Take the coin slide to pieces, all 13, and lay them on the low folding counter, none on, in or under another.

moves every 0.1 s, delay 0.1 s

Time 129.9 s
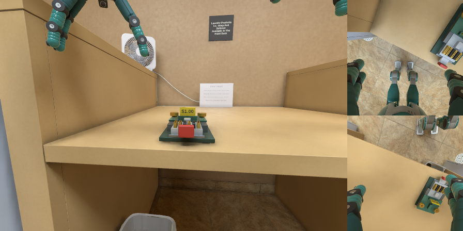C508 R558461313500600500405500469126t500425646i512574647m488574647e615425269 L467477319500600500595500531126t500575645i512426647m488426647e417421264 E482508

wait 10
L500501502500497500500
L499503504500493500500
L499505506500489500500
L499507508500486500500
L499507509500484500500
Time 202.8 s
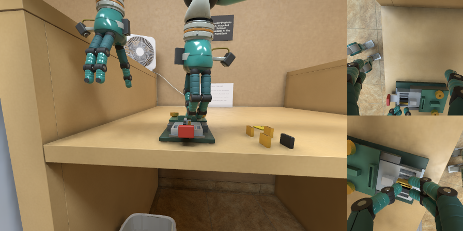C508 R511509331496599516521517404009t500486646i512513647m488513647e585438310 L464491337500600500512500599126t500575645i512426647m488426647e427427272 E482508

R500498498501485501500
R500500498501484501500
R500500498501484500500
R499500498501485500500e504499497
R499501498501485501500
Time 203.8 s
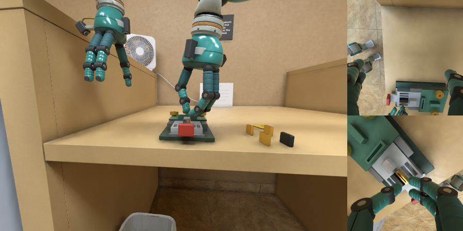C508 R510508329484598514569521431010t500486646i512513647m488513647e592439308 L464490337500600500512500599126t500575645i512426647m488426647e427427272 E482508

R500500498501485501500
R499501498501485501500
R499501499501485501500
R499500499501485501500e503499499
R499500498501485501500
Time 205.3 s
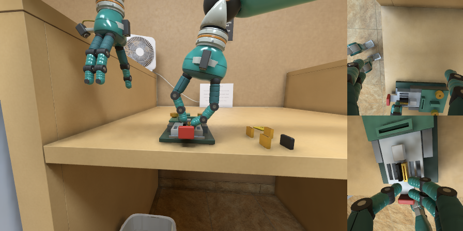C509 R509512328476597505595525480009t500486646i512512647m488512647e596443309 L464490338500600500512500599126t500575645i512426647m488426647e427426273 E482508

hold
R500502500
R500503499t500501500i500499500m500499500
R500504499
R500504499
R500504499t500504499i500497499m500497499
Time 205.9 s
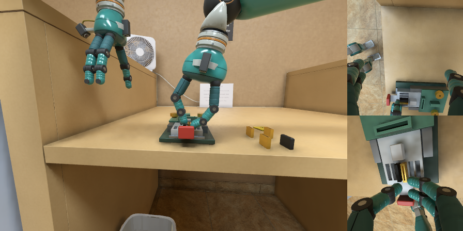C509 R509513328476597505595525480007t500487646i512512647m488512647e596443310 L464490338500600500512500599126t500575645i512426647m488426647e427426273 E482508

Rt500501500i500499500m500499500
R500501500t500503499i500498499m500497499
Rt500499500i500501500m500501500
Rt500503499i500498499m500498499
Rt500502501i500498501m500498501
Rt500504501i500497501m500497501
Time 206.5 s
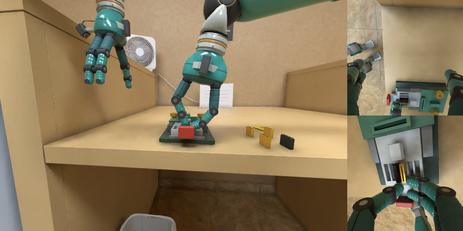C509 R509514327476597505595525479002t500490645i512510646m488509646e595444310 L464490338500600500512500599126t500575645i512426647m488426647e427426273 E482508

Rt500504501i500496501m500496501
Rt500501499i500499499m500499499
Rt500503498i500497498m500498498
hold
Rt500504498i500496498m500497499
Rt500503499i500496499
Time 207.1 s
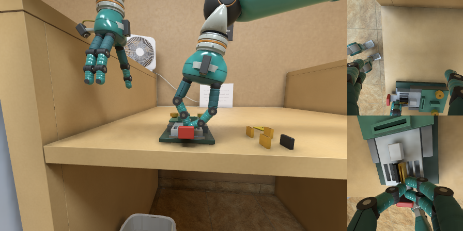C509 R509514327476597505595525479000t500495644i512508646m488506645e595444310 L464490338500600500512500599126t500575645i512426647m488426647e427426273 E482508

hold
Rt500501500m500499500
Ri500498499
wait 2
Rt500499500m500499500
Rt500497500i500501500m500502500
Rt500494501i500504501m500505501
Rt500493501m500506501
Ri500503500
hold
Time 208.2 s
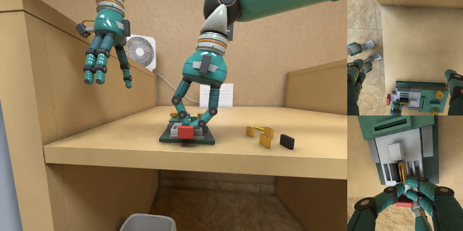C509 R509514327476597505595525480002t500490645i512510647m488509647e595444310 L464490338500600500512500599126t500575645i512426647m488426647e427426273 E482508

R500499500t500498500i500503500m500502500
R500498500
R500497500500500499500t500497500i500504500m500503500
R500496500499499497500m500503500
R499495501499498495500t500495500i500504500m500505500
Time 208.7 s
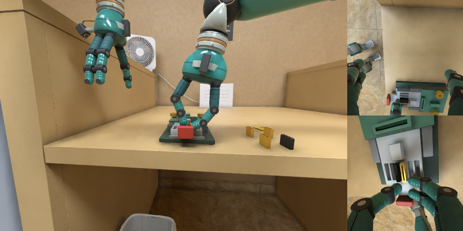C509 R509513327476597505595525480010t500486645i512513647m488513647e595443310 L464490338500600500512500599126t500575645i512426647m488426647e427426273 E482508

R499495503499497492500
R498496505498497491500t500496500i500503500m500504500
R497497508498497491500t500498500
R498499510499497491500t500498500i500503500m500503500
R498500510499497491500m500502500e478495507
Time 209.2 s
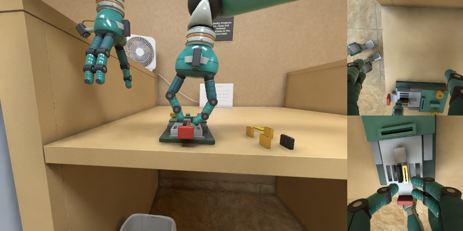C509 R508511330489599502598511484020t500480645i512518647m488518647e587442313 L464490338500600500512500599126t500575645i512426647m488426647e427426273 E482508

R498501508499498492500
R498502506499498494500t500499500
R499505504499499496500
R499506502
R499506500
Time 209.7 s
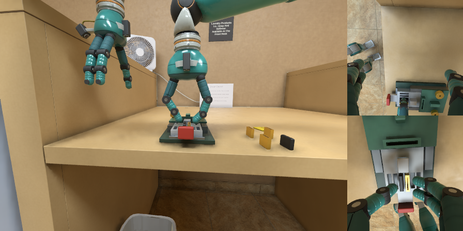C509 R508512333502600499599498488024t500479645i512520647m488520647e578441316 L464490338500600500512500599126t500575645i512426647m488426647e427426273 E482508

R500504500
R500503500
hold
hold
hold
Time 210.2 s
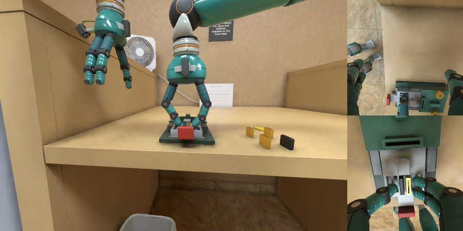C509 R508514333502600499599498487024t500479645i512520647m488520647e578442317 L464490338500600500512500599126t500575645i512426647m488426647e427426273 E482508

Rt500502499i500498499m500498499
R500501501t500504499i500497499m500497499
R500502501t500501500i500499500m500499500
Rt500502500i500498500m500498500
hold
Rt500504500i500496500m500496500
Rm500496500
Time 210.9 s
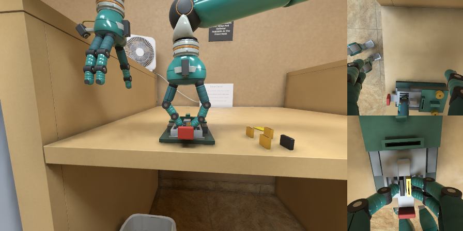C509 R508515334502600499599498487018t500482645i512517646m488517646e578442317 L464490338500600500512500599126t500575645i512426647m488426647e427426273 E482508

Rt500503500i500496500m500496500
Rt500499500i500500499m500499500
Rt500502499i500499499m500499499
Rt500502499
Rt500503499i500498500m500498499
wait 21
Rm500498500
hold
hold
hold
hold
Rt500502500
hold
hold
hold
hold
Rm500497499
hold
hold
Rt500503499m500498499
hold
hold
hold
Rt500502499
hold
hold
hold
hold
hold
hold
hold
hold
hold
hold
hold
hold
hold
hold
hold
hold
hold
hold
hold
R500499500
R500498500
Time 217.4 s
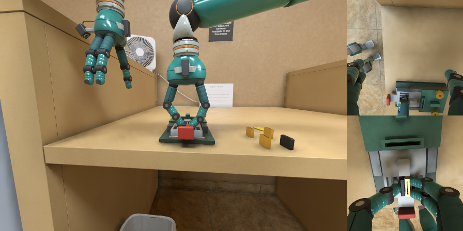C509 R508515334502600499599498487012t500485645i512515646m488515646e578442317 L464490338500600500512500599126t500575645i512426647m488426647e427426273 E482508

R500497500
R500497500
R500497500
R500498500
R500498500i500498500m500498500
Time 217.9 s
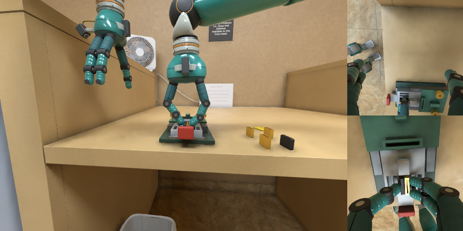C509 R508513334502600499599498487011t500485645i512514646m488514646e578442317 L464490338500600500512500599126t500575645i512426647m488426647e427426273 E482508

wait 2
Rt500501500
Rm500498499
Rt500501500
hold
Rm500499500
Rm500500501
Rt500499500i500501500m500501500
Rt500497500i500503500m500502500
Rt500496500i500504500m500503500
Rt500498500i500503500m500503500
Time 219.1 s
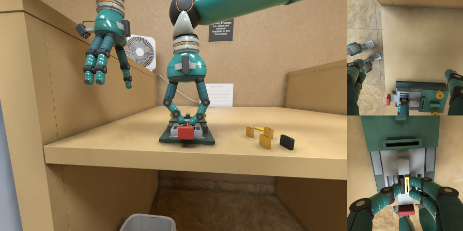C509 R508513334502600499599498487011t500486645i512514646m488514646e578441317 L464490338500600500512500599126t500575645i512426647m488426647e427426273 E482508

Rt500498500i500502500
Rm500502500
R500499500t500498501
R500498500499500501500
R500496499497501502500m500499500
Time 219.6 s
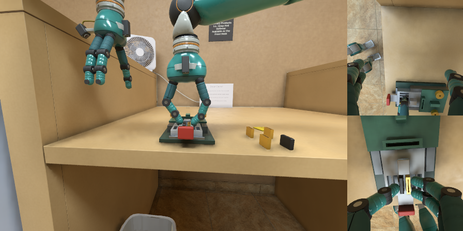C509 R508513334502600499599498487018t500482645i512517646m488517646e578441317 L464490338500600500512500599126t500575645i512426647m488426647e427426273 E482508

R500495497495502504500m500500501
R501495496493503505500m500501500
R501497494492503505500t500504499i500497499m500498499
R502499493492503505500t500504500i500497500m500496500
R502499492493503506500t500502500i500499500m500498500
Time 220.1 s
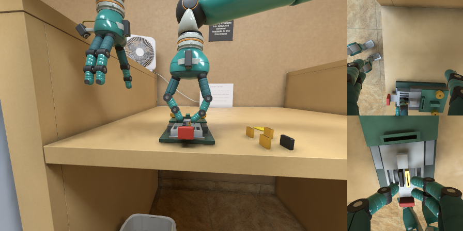C509 R508511332495599489599503484018t500482645i512517646m488517646e581443316 L464490338500600500512500599126t500575645i512426647m488426647e427426273 E482508

R502500492493503506500t500503499i500498499m500497499
R502501493493503505500t500501500i500501500m500499500
R501502495494503504500t500503499i500498500m500498500
R501504498t500504499i500497500m500497500
R501506499t500499500i500501500m500501500
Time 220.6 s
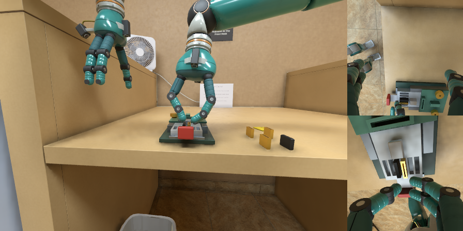C509 R508511328485596478597510477011t500486645i512515646m488514646e587445315 L464490338500600500512500599126t500575645i512426647m488426647e427426273 E482508

R500505500t500502500i500499500m500498500
R500504501t500499501i500499500m500500501
Rt500501500i500499500m500499500
Rt500504499i500497500m500496499
Rt500500501i500501500m500499499
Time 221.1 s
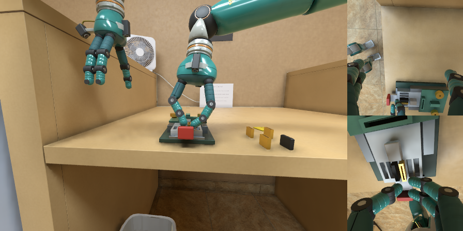C509 R509513328484596477597510477008t500487645i512513646m488512647e587446315 L464490338500600500512500599126t500575645i512426647m488426647e427426273 E482508

Rt500502499i500498499m500497499
Rt500497501i500500501m500502501
Rm500502501
R500501501t500498501i500500501
R500502502
R501502502
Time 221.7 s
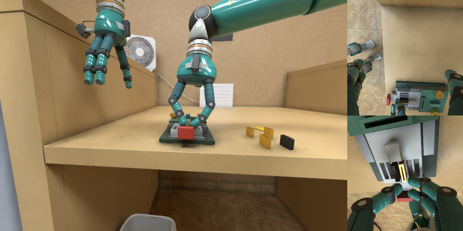C509 R509513328484596477597510477008t500487645i512512647m488512647e587446315 L464490338500600500512500599126t500575645i512426647m488426647e427426273 E482508

hold
R500500501
hold
Rt500504499i500497499m500497499
Rt500505498i500495498m500496498
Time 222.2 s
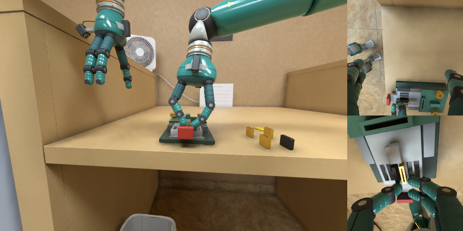C509 R509514328484596477597510477007t500487645i512512647m488512647e587447315 L464490338500600500512500599126t500575645i512426647m488426647e427426273 E482508

Rt500505498
Ri500497499m500497499
Rt500501500i500499500m500500501
Rt500499501i500500501
hold
Rt500501500i500499500m500499500
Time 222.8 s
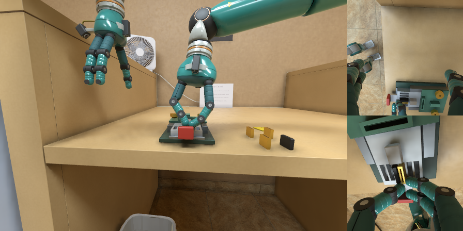C509 R509514328484596477597510477000t500491644i512509646m488508646e587447315 L464490338500600500512500599126t500575645i512426647m488426647e427426273 E482508

R501499500
hold
R500498500
R500498500t500499500
R500498500m500501500
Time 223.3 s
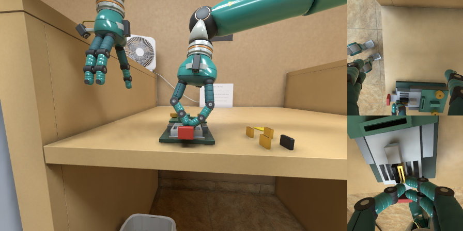C509 R509513328484596477597510477000t500492644i512508646m488508646e587447315 L464490338500600500512500599126t500575645i512426647m488426647e427426273 E482508

R500498500t500497501i500502501m500502501
R500498500
hold
R500499500
R500499500
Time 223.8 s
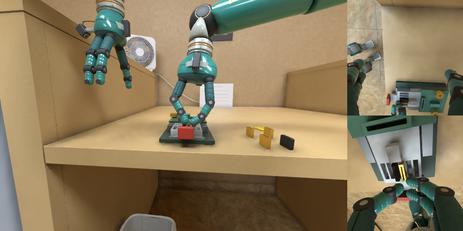C509 R509512328484596477597510477003t500489645i512510647m488509647e587446315 L464490338500600500512500599126t500575645i512426647m488426647e427426273 E482508

R500499500
hold
hold
R500495501501506499500t500498500i500502500m500502500
R501491502502513497500t500496500i500504500m500505500e501489495
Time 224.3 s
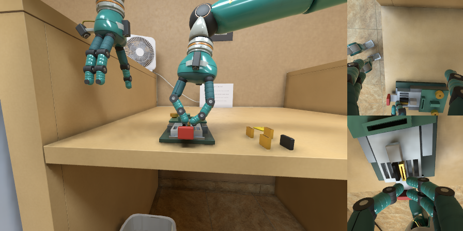C509 R509512328484596477597510476003t500489645i512510647m488509647e587446315 L464490338500600500512500599126t500575645i512426647m488426647e427426273 E482508

R502487504504520496500t500496500i500504500
R502486506504526495500t500496500i500504500m500504500
R504489510503530495500m500503500
R506496512501531495500t500497500i500503500m500503500
R507497514500532495500
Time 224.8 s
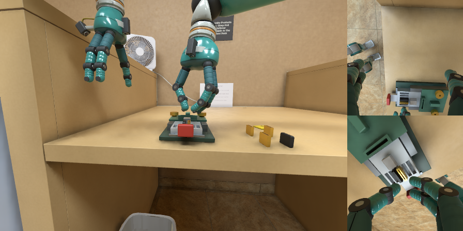C508 R510506331485598490577505436014t500484645i512515647m488515647e589441311 L464491337500600500512500599126t500575645i512426647m488426647e427427272 E482508

R507498515500533496500t500497500i500503500m500503500
R507497514501532496500e499492497
R507497514501532496500t500497500i500503500m500503500
R506497514501532496500
R506499514500532495500t500497500i500503500m500503500
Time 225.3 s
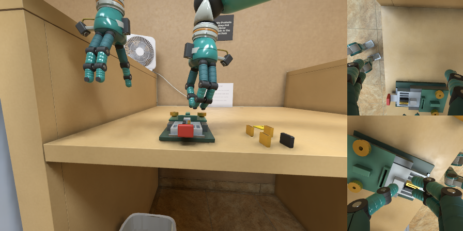C508 R514505339489599499527502404021t500480645i512519647m488519647e589438309 L464491337500600500512500599126t500575645i512426647m488426647e427427272 E482508

R506499514500532496500
R506499514500532497500e493494500
R506499514500533498500
R505500514499533498500i500501500m500501500
R505501514499532499500
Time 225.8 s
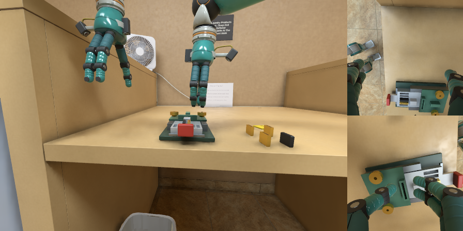C508 R518504347496600503467501406026t500478645i512521647m488521647e586435310 L464491337500600500512500599126t500575645i512426647m488426647e427427273 E482508

R505502514499532499500t500499500
R506502514499532499500
R505502514498532499500i500501500m500501500e493497502
R505501515499532500500
R505501515499533500500t500499500
